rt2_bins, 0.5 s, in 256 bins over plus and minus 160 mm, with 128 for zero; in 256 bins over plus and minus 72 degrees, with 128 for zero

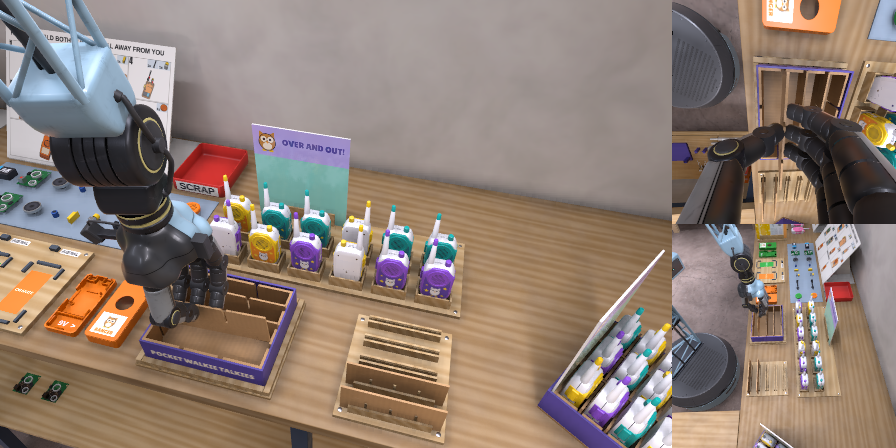R 526 251 115, 12 -2 -99, 88 47 9, 0, tips 0 -11 175, 30 9 177, 0 9 177, -30 9 178. Camera 341 -167 650, 57 48 -67, 66 -75 3

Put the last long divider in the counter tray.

0 127 129 117 129 129 128 255 128 128 128 128 128 128 128 128 128 128 128 128
